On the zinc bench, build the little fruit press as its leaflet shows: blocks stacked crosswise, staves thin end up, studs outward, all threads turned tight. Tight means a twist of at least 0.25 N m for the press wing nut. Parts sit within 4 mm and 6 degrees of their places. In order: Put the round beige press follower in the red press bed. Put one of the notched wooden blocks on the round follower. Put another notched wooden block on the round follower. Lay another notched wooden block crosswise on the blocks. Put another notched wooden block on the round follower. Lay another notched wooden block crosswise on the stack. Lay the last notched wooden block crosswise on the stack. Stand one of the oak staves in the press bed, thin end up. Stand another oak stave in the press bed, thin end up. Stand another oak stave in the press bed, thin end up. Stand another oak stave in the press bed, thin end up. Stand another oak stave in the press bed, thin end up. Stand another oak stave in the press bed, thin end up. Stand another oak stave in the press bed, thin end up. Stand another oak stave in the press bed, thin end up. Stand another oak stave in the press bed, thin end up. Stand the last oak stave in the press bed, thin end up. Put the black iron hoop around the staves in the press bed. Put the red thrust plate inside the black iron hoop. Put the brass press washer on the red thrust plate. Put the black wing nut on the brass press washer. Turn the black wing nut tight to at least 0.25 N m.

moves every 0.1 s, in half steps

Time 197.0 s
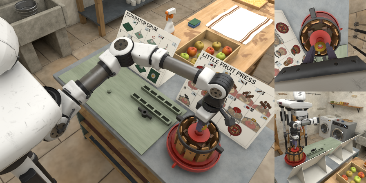C549 R567680363500600500428500431037e489627410

hold
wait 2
R502502501
R502506501498500499500
R500510500
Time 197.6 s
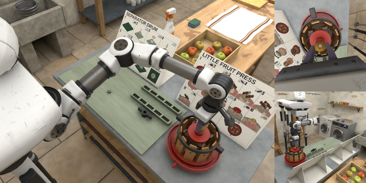C549 R567681363501600499428500431037e489628410

R499512502
R500512500
R500512500
R500510500
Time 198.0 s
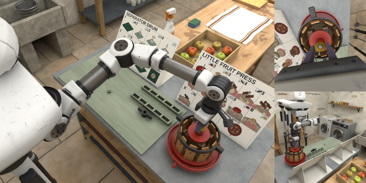C549 R567684363501600499428500431037e489629411

R500510500
R500512500
R500512500
R500512500
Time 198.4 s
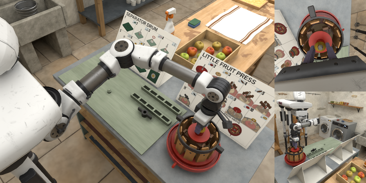C549 R567686363501600499428500431037e489630411

R500510500
R500510500
R500510500
R500510500
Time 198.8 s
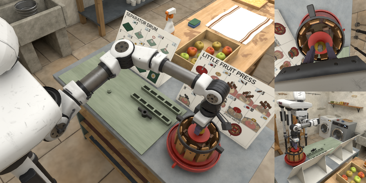C549 R567688363501600499428500431037e489631412

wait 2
R500500500500500500540
R500500500500500500540
R500500500500500500540
R500500500500500500540
R500500500500500500540
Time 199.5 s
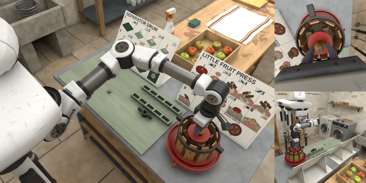C549 R567689363501600499428500431049e490631412

R500500500500500500540
R500500500500500500538
hold
hold
